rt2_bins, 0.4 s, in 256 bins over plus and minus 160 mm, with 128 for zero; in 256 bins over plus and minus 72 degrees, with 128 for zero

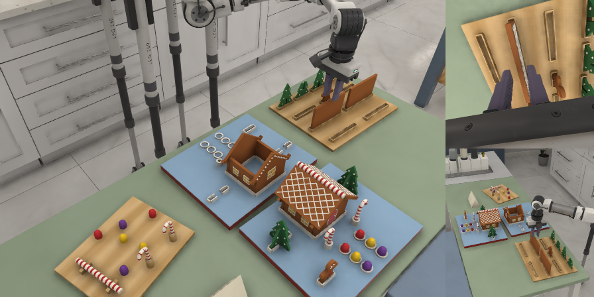R 758 81 117, -1 0 -100, -100 5 1, 22. Base. Camera 1254 -779 781, -55 48 -68, 66 75 0

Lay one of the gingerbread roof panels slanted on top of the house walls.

0 129 130 107 128 128 128 203 128 128 128
